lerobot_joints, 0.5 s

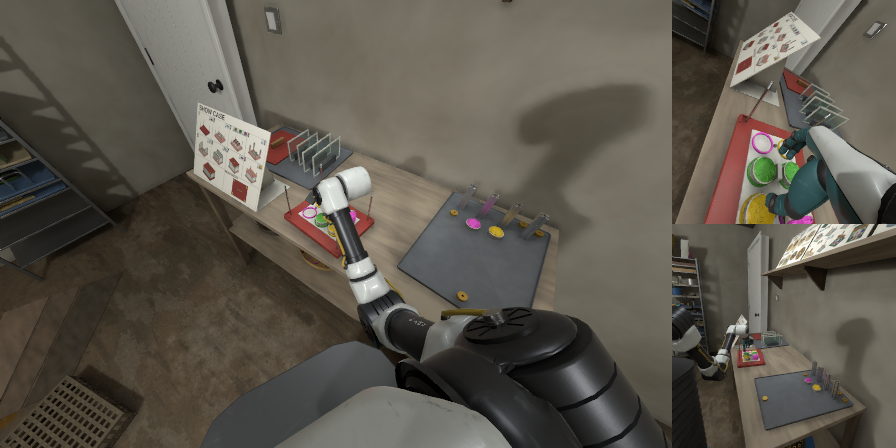R joints 24 5 104 6 -85 1, 555 -251 107, 8 2 -100, 100 1 8, 56, tips 15 11 125, 24 82 125, 7 83 126, -10 40 66, -22 40 59. Torso joints 359. Base. Camera 77 -39 637, 58 -30 -76, -45 -89 1
{"j1.pos": 24.4, "j2.pos": 5.0, "j3.pos": 104.2, "j4.pos": 5.8, "j5.pos": -85.4, "j6.pos": 1.3, "grip.pos": 59, "thumb_x.pos": 14.8, "thumb_y.pos": 11.2, "thumb_z.pos": 124.5, "index_x.pos": 23.9, "index_y.pos": 82.4, "index_z.pos": 125.3, "middle_x.pos": 6.7, "middle_y.pos": 82.8, "middle_z.pos": 125.6, "ring_x.pos": -10.0, "ring_y.pos": 39.9, "ring_z.pos": 66.1, "little_x.pos": -21.6, "little_y.pos": 39.5, "little_z.pos": 59.5, "t1.pos": 358.7, "forward.pos": 0.0, "left.pos": 0.0, "turn_left.pos": 0.0}

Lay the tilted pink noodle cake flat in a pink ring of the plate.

{"j1.pos": 22.4, "j2.pos": 1.9, "j3.pos": 104.6, "j4.pos": -10.0, "j5.pos": -84.4, "j6.pos": 18.4, "grip.pos": 59, "thumb_x.pos": 14.8, "thumb_y.pos": 11.1, "thumb_z.pos": 124.5, "index_x.pos": 24.4, "index_y.pos": 82.2, "index_z.pos": 125.3, "middle_x.pos": 6.6, "middle_y.pos": 82.9, "middle_z.pos": 125.6, "ring_x.pos": -10.0, "ring_y.pos": 39.9, "ring_z.pos": 66.2, "little_x.pos": -21.5, "little_y.pos": 39.6, "little_z.pos": 59.4, "t1.pos": 358.7, "forward.pos": 0.0, "left.pos": 0.0, "turn_left.pos": 0.0}
